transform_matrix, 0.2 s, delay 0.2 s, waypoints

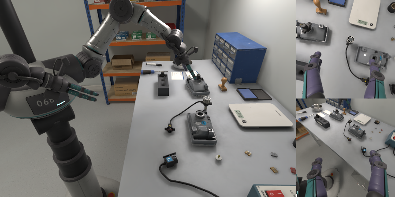R 226 81 290, 11 78 -61, 99 -3 13, 83, tips 0 -50 96, 8 49 97, -8 49 97. L 268 532 207, 27 38 -88, 82 -58 0, 83, tips 0 50 96, 8 -49 97, -8 -49 97. Camera 659 -64 528, -64 55 -54, 68 73 -5
right matrix: -0.082 0.991 0.107 0.226 0.621 -0.033 0.783 0.081 0.780 0.131 -0.612 0.290; gripper: 0.083; thumb: 0.000 -0.050 0.096; index: 0.008 0.049 0.097; middle: -0.008 0.049 0.097
left matrix: 0.511 0.817 0.268 0.268 0.721 -0.577 0.384 0.532 0.468 -0.004 -0.884 0.207; gripper: 0.083; thumb: 0.000 0.050 0.096; index: 0.008 -0.049 0.097; middle: -0.008 -0.049 0.097

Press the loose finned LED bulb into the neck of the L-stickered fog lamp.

right matrix: -0.082 0.991 0.108 0.226 0.621 -0.034 0.783 0.081 0.780 0.131 -0.612 0.250
left matrix: 0.514 0.813 0.274 0.267 0.712 -0.582 0.392 0.532 0.478 -0.007 -0.878 0.167
